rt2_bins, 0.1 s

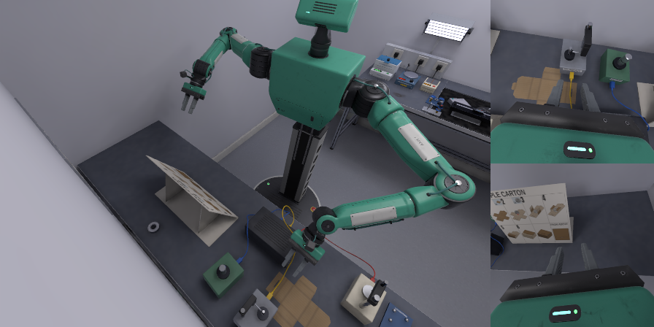R 379 -476 1184, 70 5 -71, 6 -100 0, 36. L 683 296 1044, 67 -10 -74, -15 -99 0, 36. Base. Camera 984 317 1879, -53 -38 -75, -59 81 1

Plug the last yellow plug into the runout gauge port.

0 128 128 128 128 128 128 172 122 130 139 127 127 125 172 128 128 128
